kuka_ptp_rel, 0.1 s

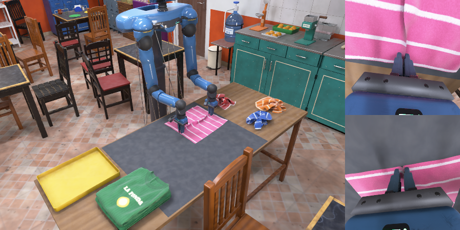R joints 1 4 95 0 -99 -92, 460 -220 813, 0 0 -100, -100 -3 0, 14. L joints -16 5 94 0 -98 108, 451 107 813, 1 0 -100, -100 -3 -1, 8. Torso joints 720. Base. Camera 1609 -1225 1981, -65 52 -56, 65 76 -3

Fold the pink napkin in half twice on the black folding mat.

R: PTP_REL {A1 0.04, A2 -0.11, A3 0.14, A4 -0.03, A5 0.07, A6 -0.05}
R: GRIP(8.2)
L: GRIP(5.6)
